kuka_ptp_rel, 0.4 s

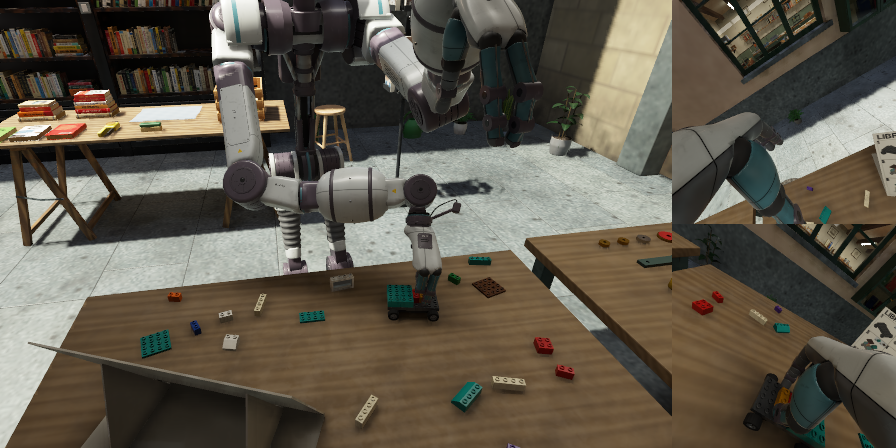R joints 48 6 -71 86 3 -93 85, 633 149 59, 1 -2 -100, 94 -33 1, 13, tips 22 36 153, 23 82 154, 8 56 78. L joints 77 3 -23 75 15 -105 22, 859 44 576, 0 0 -100, -100 0 0, 119, tips 21 14 152, 30 -130 154, 6 -130 154. Torso joints 568. Base. Camera 1313 -268 723, -83 23 -52, 27 96 -1

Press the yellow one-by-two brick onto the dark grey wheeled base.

R: GRIP(16.6)
R: SET_thumb({thumb_x -0.2, thumb_y -3.1, thumb_z -0.7})
R: SET_index({index_x -1.2, index_y 3.6, index_z 0.4})
L: PTP_REL {A1 -0.04, A2 0.01, A3 0.01, A4 0.08, A5 0.00, A6 -0.04, A7 0.01}
